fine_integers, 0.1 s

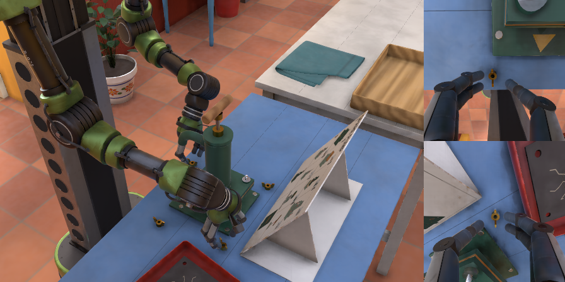R 554 -128 806, 0 0 -100, -43 -90 0, 34, tips 0 -27 145, 12 24 147, -12 25 147. L 301 86 806, 0 0 -100, -10 -99 0, 36, tips 0 27 146, 12 -26 147, -12 -26 147. Base. Camera 928 -741 1737, -42 64 -64, 84 54 -1
55408,-12833,80648,30624,-6981,3,3436,0,-2663,14546,1152,2421,14653,-1151,2546,14680,30105,8556,80578,31365,-1637,-4,3602,0,2741,14562,1151,-2564,14667,-1152,-2578,14677,0,0,0

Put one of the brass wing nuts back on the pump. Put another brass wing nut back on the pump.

55415,-12766,80227,30544,-7314,-12,2956,0,-2420,14528,1152,2362,14658,-1151,2345,14630,30110,8622,80334,31386,-1158,-19,3090,0,2262,14507,1152,-2374,14619,-1152,-2377,14630,0,-11,-2
